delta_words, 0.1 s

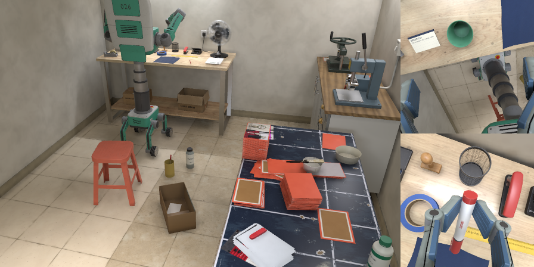R -324 875 4006, 3 82 57, 99 4 -12, 17. L -623 718 3851, 0 100 0, 96 0 -28, 116. Base. Camera 1156, 0 47 88, 100 0 0

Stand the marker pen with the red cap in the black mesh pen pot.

R right 7 up 11 away 42 tipaway 9 ccw 1 tipright 1 close 16 L right 0
